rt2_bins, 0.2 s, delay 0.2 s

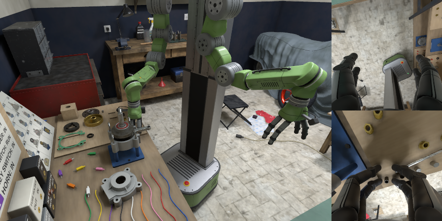R 418 -22 27, -1 0 -100, -64 -77 0, 22, tips 18 -19 147, 18 19 146, -18 19 147, -18 -19 146. L 114 573 157, 0 0 -100, 85 -53 0, 126, tips 18 74 147, 18 -74 147, -18 -74 147, -18 74 147. Base. Camera 864 680 645, -58 -62 -52, -73 69 -1

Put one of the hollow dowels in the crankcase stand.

0 128 128 128 128 128 128 224 128 132 128 128 124 128 128 124 128 128 132 128 128 128 128 128 128 128 0 128 128 128 128 128 128 128 128 128 128 128 128 128 128 128
